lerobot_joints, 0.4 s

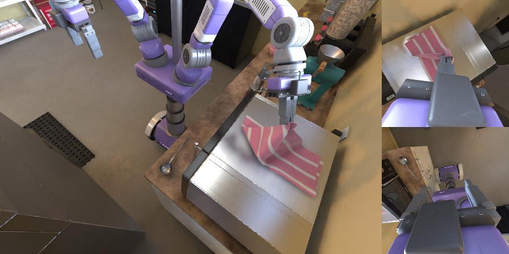R joints -39 33 -3 54 -15 104 34, 429 9 482, 0 0 -100, 0 -100 0, 94. L joints 57 -11 -2 93 -1 39 -15, 255 640 447, 42 51 -75, 77 -64 0, 2. Torso joints 362. Camera 648 576 825, -46 -29 -84, -61 79 6
{"right_j1.pos": -38.6, "right_j2.pos": 33.2, "right_j3.pos": -2.5, "right_j4.pos": 54.1, "right_j5.pos": -15.1, "right_j6.pos": 104.3, "right_j7.pos": 34.1, "right_grip.pos": 100, "left_j1.pos": 57.5, "left_j2.pos": -10.7, "left_j3.pos": -2.4, "left_j4.pos": 93.2, "left_j5.pos": -0.6, "left_j6.pos": 39.4, "left_j7.pos": -14.9, "left_grip.pos": 2, "t1.pos": 361.5}

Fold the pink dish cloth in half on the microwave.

{"right_j1.pos": -38.6, "right_j2.pos": 33.1, "right_j3.pos": -2.5, "right_j4.pos": 54.2, "right_j5.pos": -15.1, "right_j6.pos": 104.3, "right_j7.pos": 34.1, "right_grip.pos": 100, "left_j1.pos": 57.8, "left_j2.pos": -14.4, "left_j3.pos": -0.1, "left_j4.pos": 106.8, "left_j5.pos": -3.8, "left_j6.pos": 29.6, "left_j7.pos": -10.8, "left_grip.pos": 5, "t1.pos": 361.5}
